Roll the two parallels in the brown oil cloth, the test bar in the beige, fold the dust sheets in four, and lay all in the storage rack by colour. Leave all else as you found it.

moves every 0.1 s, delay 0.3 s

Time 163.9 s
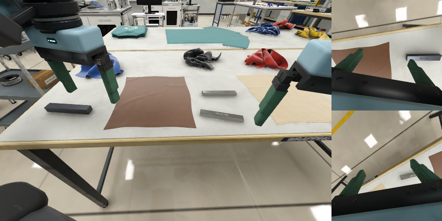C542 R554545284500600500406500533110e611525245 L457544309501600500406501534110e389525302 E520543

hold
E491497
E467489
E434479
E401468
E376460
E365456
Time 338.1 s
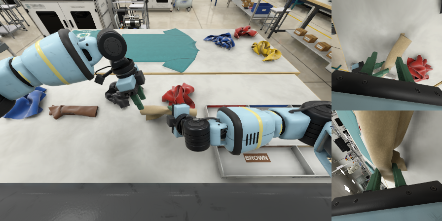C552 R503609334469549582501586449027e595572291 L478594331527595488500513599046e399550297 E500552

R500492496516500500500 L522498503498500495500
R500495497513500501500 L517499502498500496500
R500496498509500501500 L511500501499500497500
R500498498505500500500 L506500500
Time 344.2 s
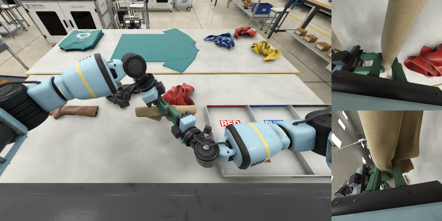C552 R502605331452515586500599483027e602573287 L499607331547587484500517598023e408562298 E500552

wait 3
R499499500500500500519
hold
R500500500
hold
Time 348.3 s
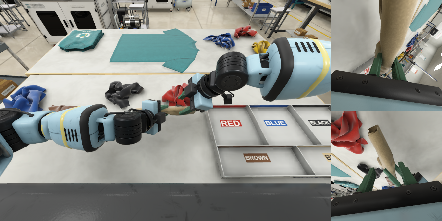C552 R512596329454587518500521402060e606533290 L499606333547550573500417556023e396575288 E500552

R494500505485500500500 L499498500517500500500
R494500505486500500500 L500498499516500500500
R495501504489500500500 L501499499512500500500
R496500503493500500500 L501497499509500500500
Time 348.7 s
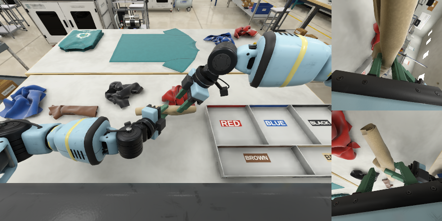C552 R510596331453588498500498400057e600537294 L499605333547530583500406534023e396582285 E500552

R498500501497500500500
hold
hold
hold
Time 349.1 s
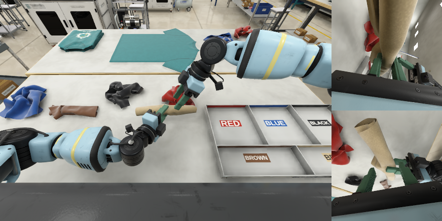C552 R508596333453587485500483401057e596539296 L499606333547517586501402518023e397586282 E500552

hold
hold
L500498500
L500497501
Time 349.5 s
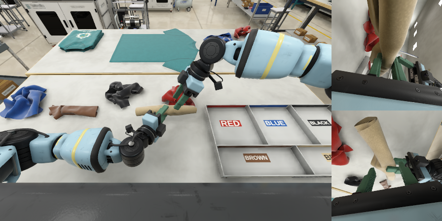C552 R508597333453587485500483401057e596539296 L499606333547517586501402519023e397586283 E500552

hold
hold
hold
hold
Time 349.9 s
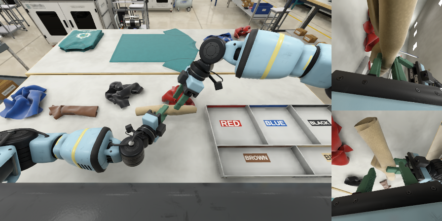C552 R508597333453587485500483401057e596539296 L499605333547517586501402518023e397586283 E500552

hold
hold
hold
hold
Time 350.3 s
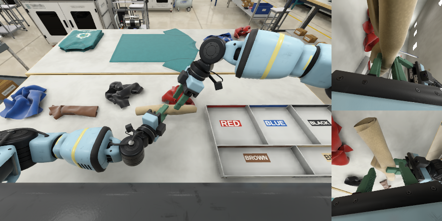C552 R508597333453587485500483401057e596539296 L499605333547517586501402518023e397586283 E500552

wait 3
R497503500
R494506500
R491510500e492502504
R490513500499500500500e491503504
R490513499
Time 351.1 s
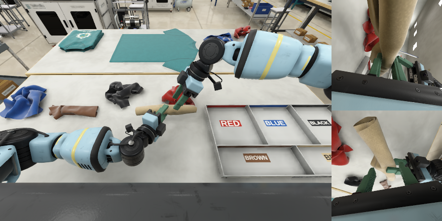C552 R507598333453587485500483401057e595540297 L499605333547517586501402519023e397586283 E500552

R491511499
R494510498
R496509497
R498507497
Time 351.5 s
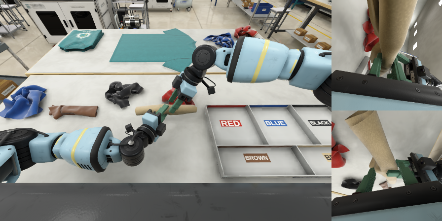C552 R502603333453587484500482402057e591542299 L499605333547517586501402518023e397586283 E500552

R499504499
R500502499
hold
R500500500
